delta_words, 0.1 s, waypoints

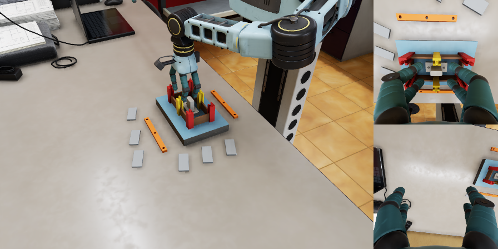R -211 367 1138, 0 100 0, 58 0 -82, 112, tips 19 -66 131, 19 66 131, -19 66 131, -19 -66 131. L -18 560 802, -1 100 0, -43 0 90, 47, tips 19 32 131, 19 -31 131, -19 -31 131, -19 31 131. Camera 680, -1 66 75, 100 2 0

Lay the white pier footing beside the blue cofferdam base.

R left 1 down 1 tipaway 0t500500500r500500500 L down 36 ccw 1 close 1t500501499i500499500m500499500r500501500
